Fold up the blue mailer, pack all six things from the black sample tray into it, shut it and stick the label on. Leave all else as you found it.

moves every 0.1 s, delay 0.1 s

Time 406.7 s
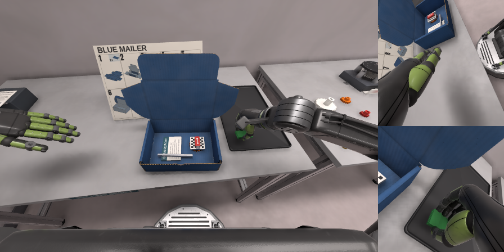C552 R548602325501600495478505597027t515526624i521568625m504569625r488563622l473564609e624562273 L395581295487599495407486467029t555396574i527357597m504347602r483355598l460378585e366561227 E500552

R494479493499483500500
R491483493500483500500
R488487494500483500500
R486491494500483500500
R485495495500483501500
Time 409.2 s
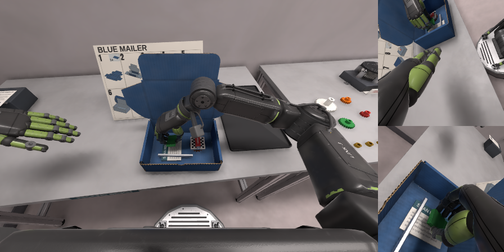C552 R482608318503600500400503499026t515526624i521568625m504566625r488563622l473564609e578573310 L395581295487599495407486467029t555396574i527357597m504347602r483355598l460378585e366561227 E500552

R500510499500500500500
R501503499
hold
hold
hold
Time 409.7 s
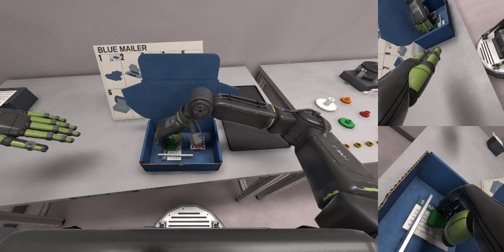C552 R482613318503600500400503499026t515526624i522568626m504566624r488562622l473563609e578576309 L395581295487599495407486467029t555396574i527357597m504347602r483355598l460378585e366561227 E500552

R501501500
R501502499
R502503499
R502503500
R501502500
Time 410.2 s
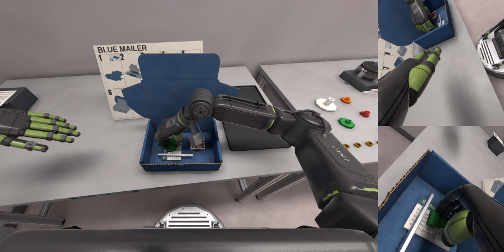C552 R482614318502600500400502499025t515527624i522567625m504566625r488562622l473563609e578577309 L395581295487599495407486467029t555396574i527357597m504347602r483355598l460378585e366561227 E500552

R501499499
hold
R501500500
Rt501511498i499494499m500499500r500498500l500499500
hold
hold
